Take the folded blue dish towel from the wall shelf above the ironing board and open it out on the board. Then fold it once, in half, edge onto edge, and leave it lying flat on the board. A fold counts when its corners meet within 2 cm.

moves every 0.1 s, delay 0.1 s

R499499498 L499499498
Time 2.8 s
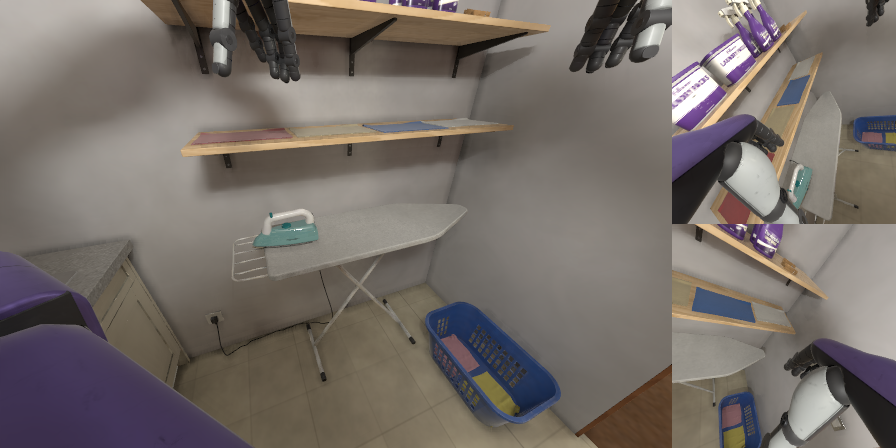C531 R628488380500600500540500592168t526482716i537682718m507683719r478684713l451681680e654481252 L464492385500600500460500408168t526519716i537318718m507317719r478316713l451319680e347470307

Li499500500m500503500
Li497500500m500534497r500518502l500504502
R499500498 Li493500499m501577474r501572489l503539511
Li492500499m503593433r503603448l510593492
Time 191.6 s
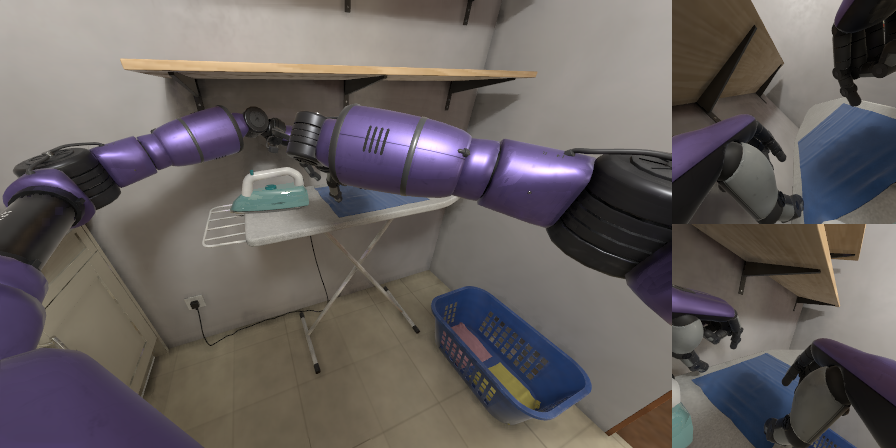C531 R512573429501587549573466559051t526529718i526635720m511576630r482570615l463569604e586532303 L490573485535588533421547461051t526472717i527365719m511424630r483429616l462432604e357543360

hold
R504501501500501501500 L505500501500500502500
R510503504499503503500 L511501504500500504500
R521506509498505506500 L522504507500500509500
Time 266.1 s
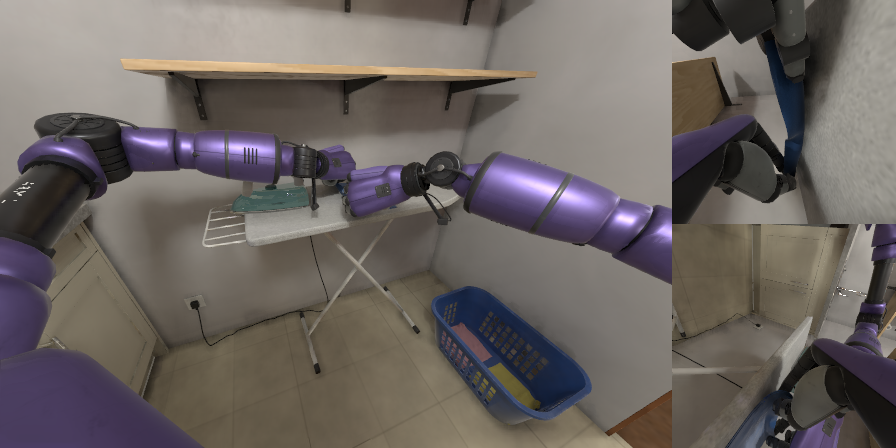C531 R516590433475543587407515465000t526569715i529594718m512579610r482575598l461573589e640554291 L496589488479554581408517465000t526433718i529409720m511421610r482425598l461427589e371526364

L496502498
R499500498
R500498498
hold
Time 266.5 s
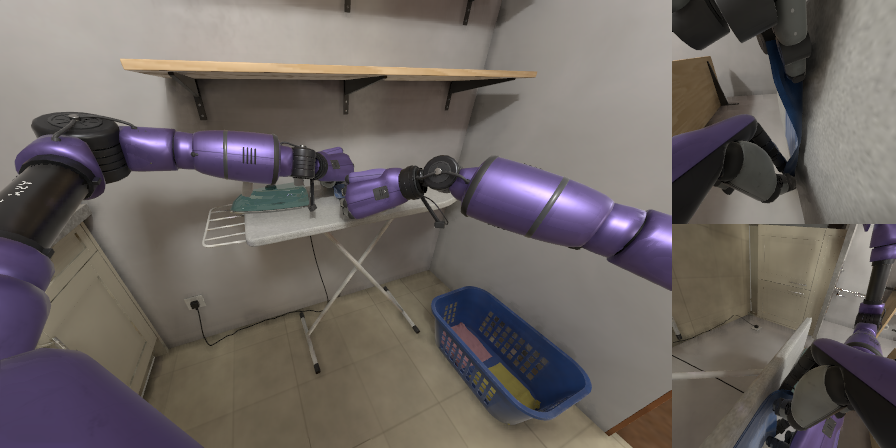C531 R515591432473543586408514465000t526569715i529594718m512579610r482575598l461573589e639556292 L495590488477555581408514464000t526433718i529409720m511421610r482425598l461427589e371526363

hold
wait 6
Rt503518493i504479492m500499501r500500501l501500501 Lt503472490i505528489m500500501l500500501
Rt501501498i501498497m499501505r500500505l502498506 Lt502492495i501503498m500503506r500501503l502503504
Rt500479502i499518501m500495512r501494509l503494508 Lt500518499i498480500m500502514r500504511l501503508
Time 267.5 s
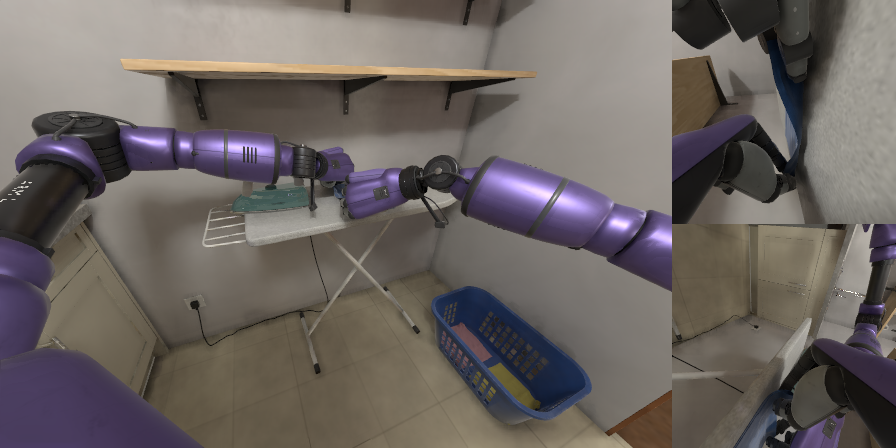C531 R515591432473543586408514464000t527569715i529594718m512579610r482575598l461573589e639556292 L495590488477555580408514464000t526433718i529409720m511421610r482425598l461427589e371526363

Rt499471503i497528502m499497517r500496514l502496512 Lt500528500i498470500m500502516r500504515l502504513
Rt499471503i497525503 Lt500530501i498470500r500503512
Rt500486501i498516501m499501508r500500507l500501505 Lt500515500i499481499m499501506r500501507l501501506
Rt500496500r500500503l500500503 Lt500503500m499500503l501500503
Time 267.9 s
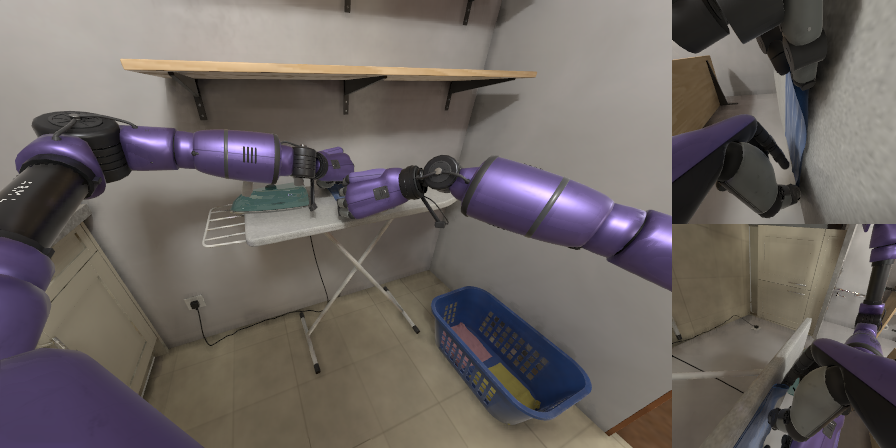C531 R515591432473543586408514464028t526542718i527618720m511575627r482570612l463568602e639556292 L495590488477555580408514464029t526458718i527382720m511424627r482429613l463432601e371526363

Li499497500
hold
hold
R499498498
L498498498
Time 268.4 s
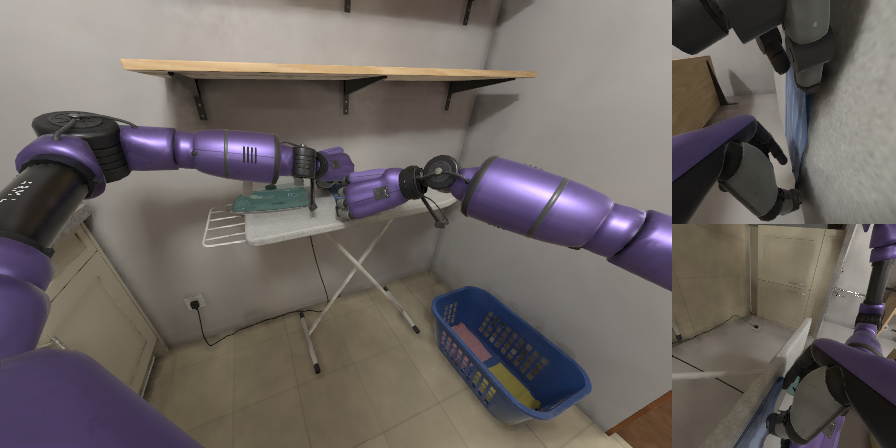C531 R515591432473543586408514464036t526538718i526625720m511576630r483570615l463568604e639556292 L495590488477555580408514464036t526462718i527374719m511424630r482430616l463432604e371526363

R498498498 Le511499504
L498498498
R498497498 L499497499
R498497498 L498499498
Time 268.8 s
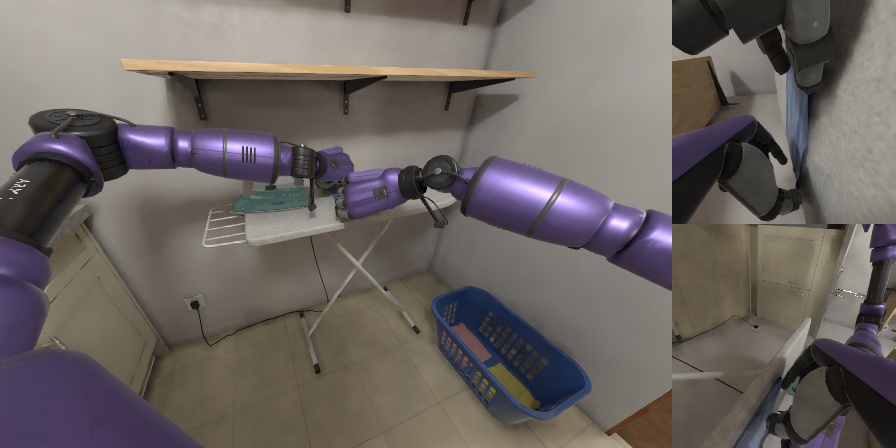C531 R514591432473543586408514465036t526538718i526625720m511576630r483570615l463568604e639556292 L494590487477555581408514464036t526461718i527374719m511424630r483430616l463432604e371525363

R497497498 L497498499499500500500
R497498498500500501500 L497498498
R498498498 L497497498500500501500
R498498498 L498498498
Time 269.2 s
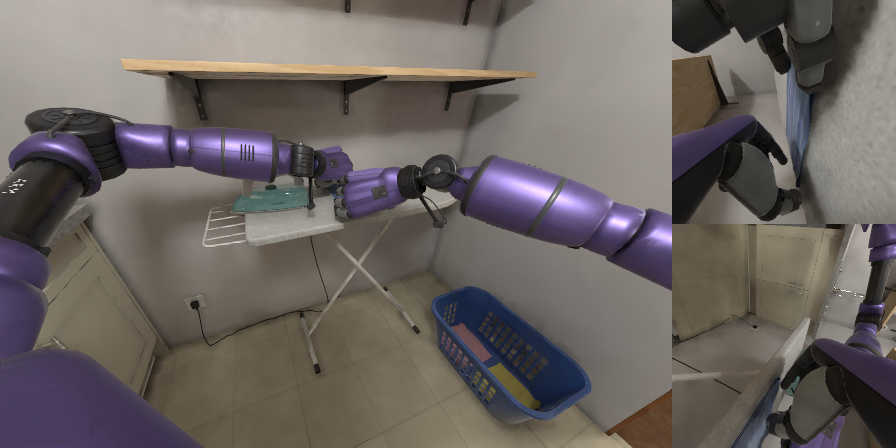C531 R513590432473543586407513464036t526538718i526625720m511576630r483570615l463568604e639555292 L493589487477556580408514464036t526461718i527374719m511424630r483430616l463432604e370524362

R498496498 L498498498
R497496498 L498497498
R498496498 L498496498
R498496498500500501500 L498495498499500501500
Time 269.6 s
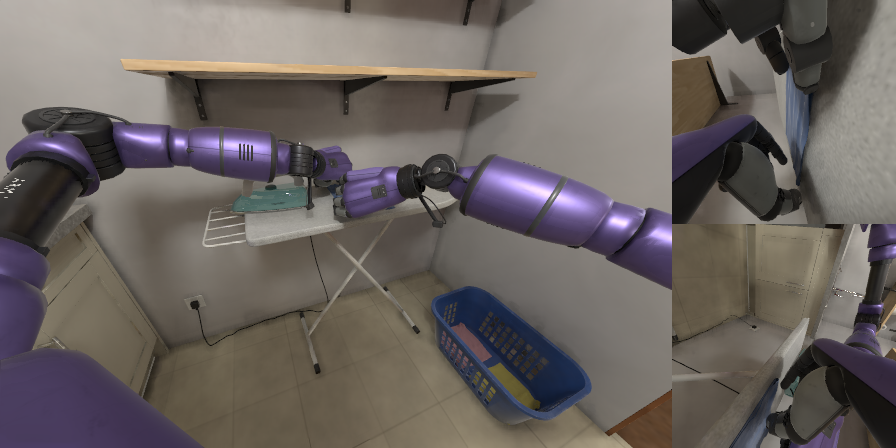C531 R512589431473543586407513464036t526538718i526625720m511576630r483570615l463568604e639555292 L492589487477555580408513464036t526461718i527374719m511424630r483430616l463432604e370524362

R499491498 L499492499
R500484499499500502500 L500483499499500502500
R500476499499500502500 L500477499499499502500
R500474499499500502500 L501473499499499502500
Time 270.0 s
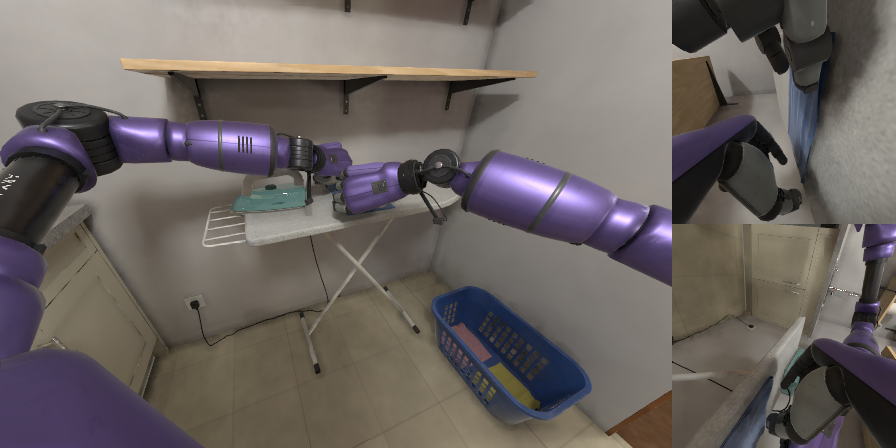C531 R512585431472543586407510464036t526538718i526625720m511576630r483570615l463568604e639554292 L492584487476555580407511464036t526461718i527374719m511424630r483430616l463432604e370521361

R500477499499500502500 L501476499499500502500e519485502
R500482500499500502500 L501482499499500502500
R501488499 L500487499
R500493499
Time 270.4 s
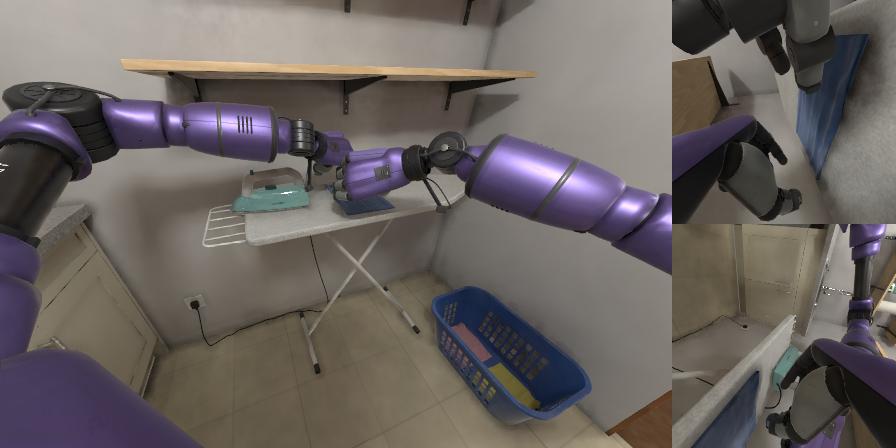C531 R512576431470544585407507463036t526538718i526625720m511576630r483570615l463568604e638551292 L493575487474556579407507464036t526461718i527374719m511424630r483430616l463432604e372514360

hold
hold
hold
hold
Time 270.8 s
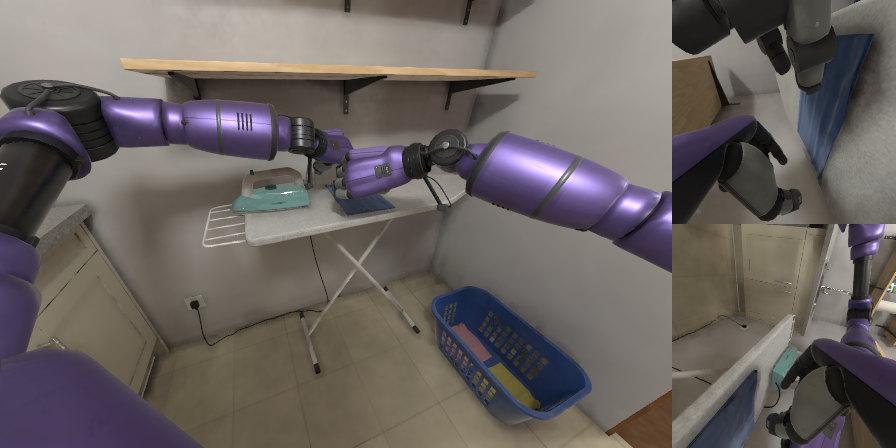C531 R512575431470544585407507464036t526538718i526625720m511576630r483570615l463568604e638551292 L492575487474556579407507464036t526461718i527374719m511424630r483430616l463432604e372513359

hold
hold
L500499499
hold
R500498498
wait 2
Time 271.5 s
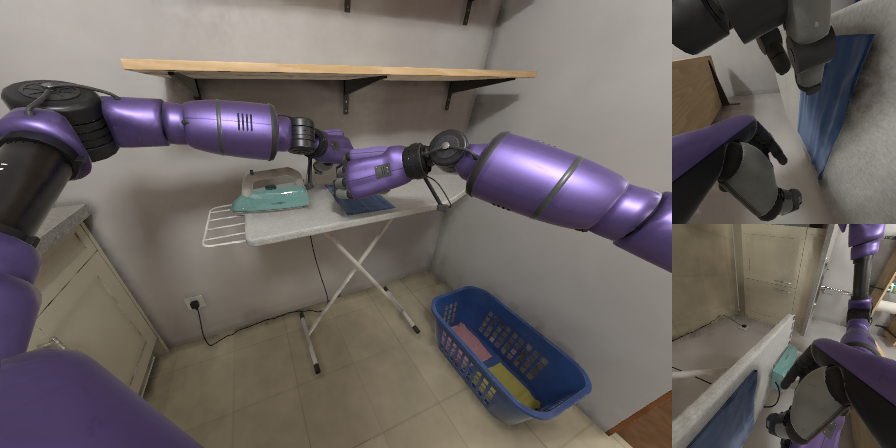C531 R512575431470544585407507464036t526538718i526625720m511576630r483570615l463568604e638551292 L492574487474556579407508464036t526461718i527374719m511424630r483430616l463432604e372513359

R504496497 L500497496
R510492495 L500494492
R520485491499500500500 L501488485499500499500
R528481487497500499500 L503483479
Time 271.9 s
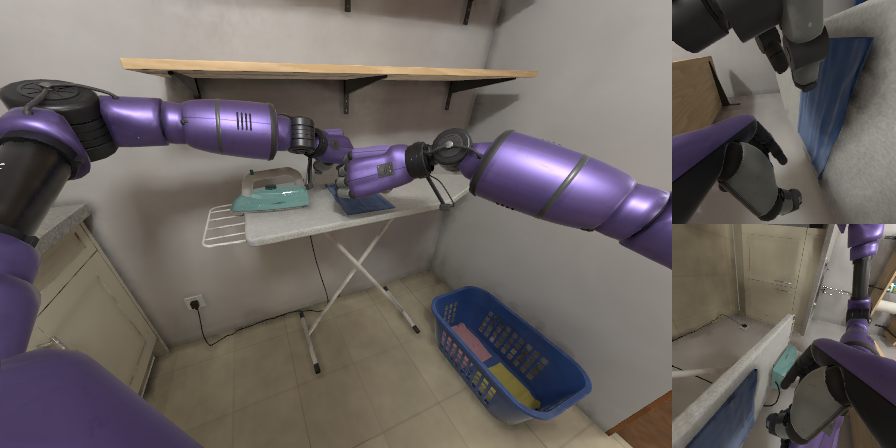C531 R515574431471544585407507464036t526538718i526625720m511576630r483570615l463568604e640550291 L493574485474556579407508464036t526461718i527374719m511424630r483430616l463432604e372513359

R535478486497500499500 L504482476499500499500
R537477486497500499500 L505481475499500498500e506492499
R538478487496500499500 L505481473498499498500
R537478489496501499500 L504480470498499498500
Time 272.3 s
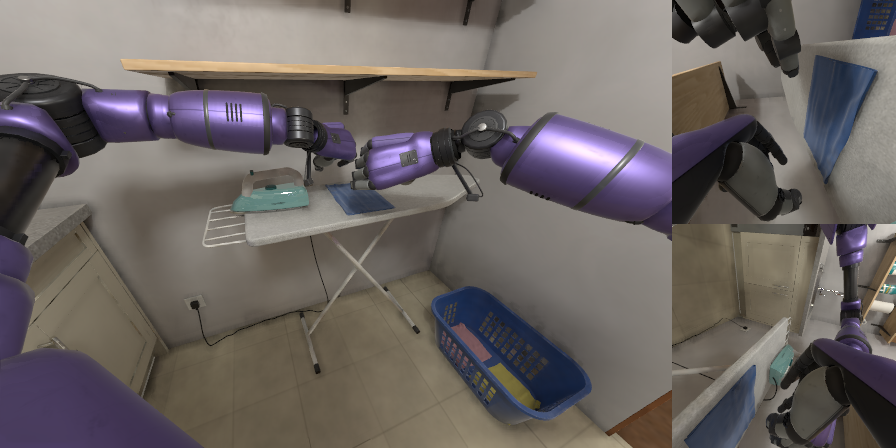C531 R529566425471546584407507464036t526538718i526625720m511576630r483570615l463568604e649546285 L494567476476557579407510465036t526461718i527374719m511424630r483430616l463432604e368510356

R537479491496502500500 L505481465497499498500
R536482493495502500500 L506482461496498498500e509488498
R536484495495503500500 L508482459495497497500e511486498
R535485496496503500500 L508481457495497497500e511486498
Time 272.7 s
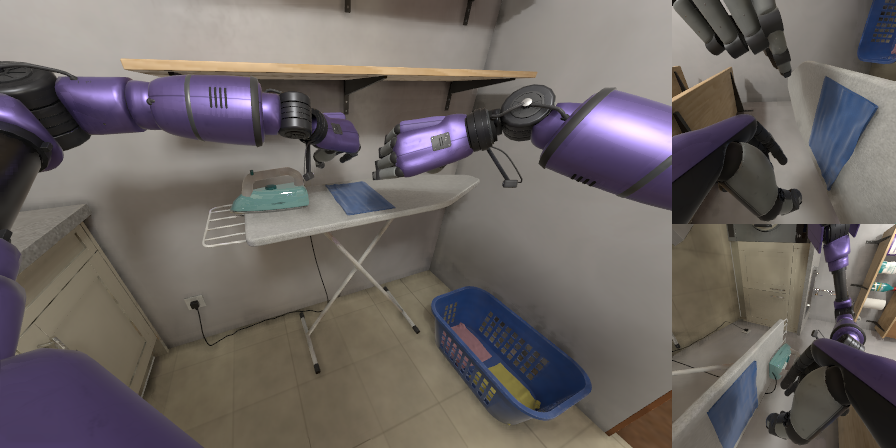C531 R545557421472550582406505465036t526538718i526625720m511576630r483570615l463568604e657542279 L497559462478560577408513463036t526461718i527374719m511424630r483430616l463432604e365506353

R535485496497503501500 L507481456495497498500e512487499
R534485496496504501500 L508482457495497498500e513486499
R534486496496504500500 L508484459495497498500e514486499
R530486496497503500500 L507484462495497498500e514486499
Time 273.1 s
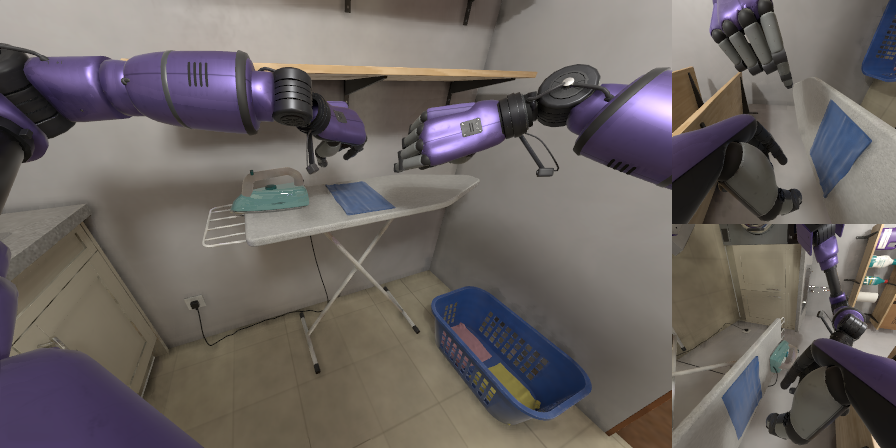C531 R561552420475554580405502469036t526538718i526625720m511576630r483570615l463568604e662540274 L500552443480565573410517460036t526461718i527374719m511424630r483430616l463432604e364501349

R522489497498502500500 L504488470496498499500
R515493498498502500500 L504491480497499500500
R506498499 L502497491
L500499497
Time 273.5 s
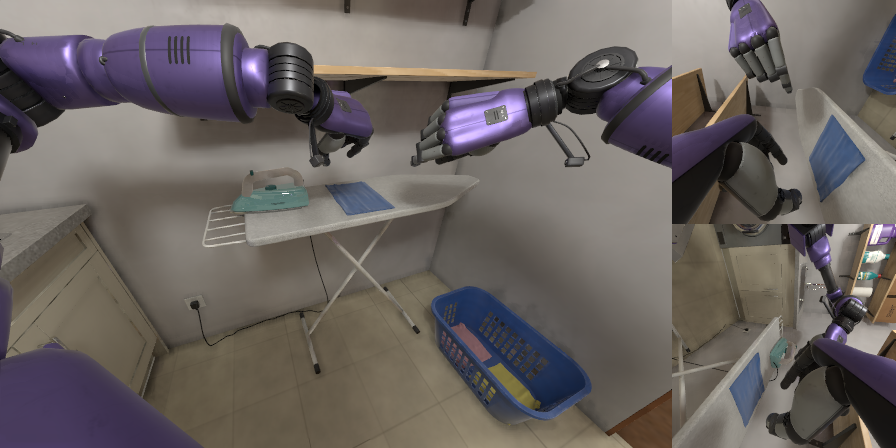C531 R571547419476557579404500471036t526538718i526625720m511576630r483570615l463568604e665537271 L503547431480569570411518457036t526461718i527374719m511424630r483430616l463432604e365496347

R499499499
hold
hold
hold
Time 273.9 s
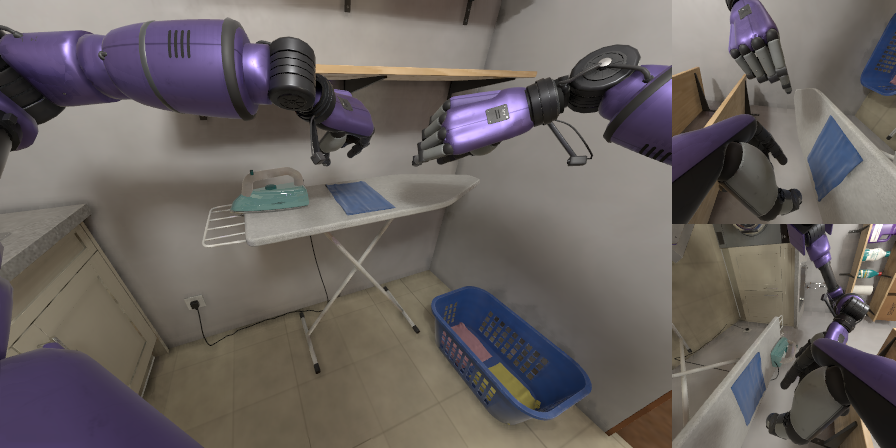C531 R572548419477557579404500472036t526538718i526625720m511576630r483570615l463568604e665537271 L503547430480569569412517457036t526461718i527374719m511424630r483430616l463432604e366496347

hold
hold
hold
hold
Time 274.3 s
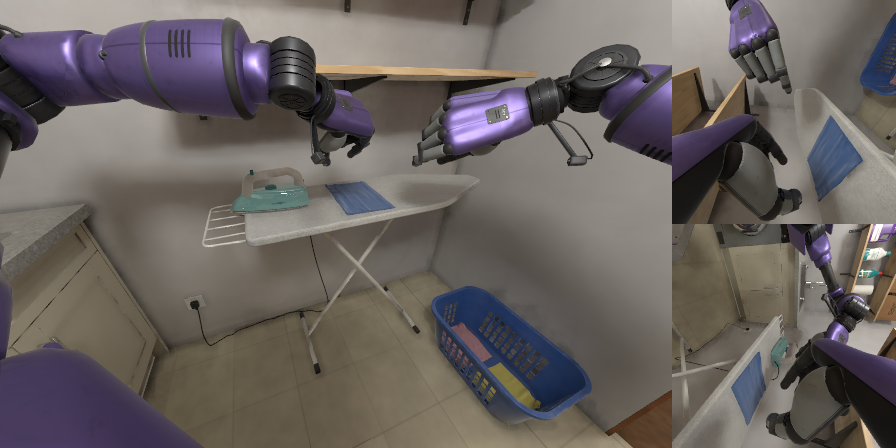C531 R572548419477557579404500472036t526538718i526625720m511576630r483570615l463568604e665537271 L503547430480569569412517457036t526461718i527374719m511424630r483430616l463432604e366496347

Ri500500499
hold
hold
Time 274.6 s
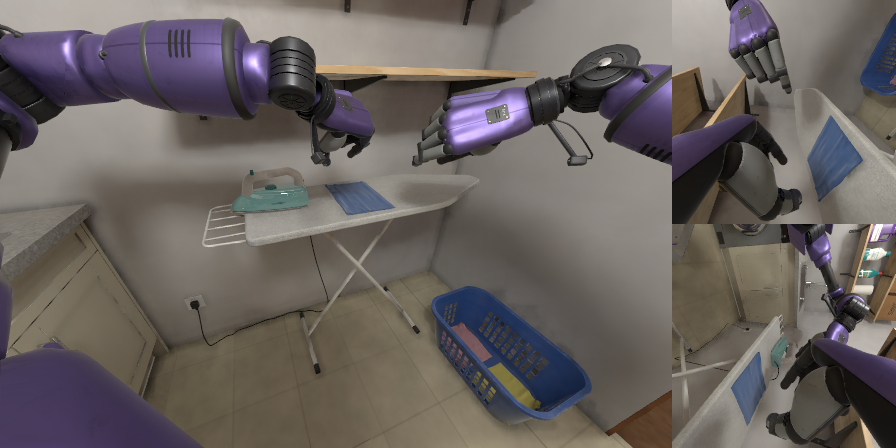C531 R572548419477557579404500472036t526538718i527625719m511576630r483570615l463568604e665537271 L503547430480569569412517457036t526461718i527374719m511424630r483430616l463432604e366496347

hold
Ri499500501
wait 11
Ri500499500
done
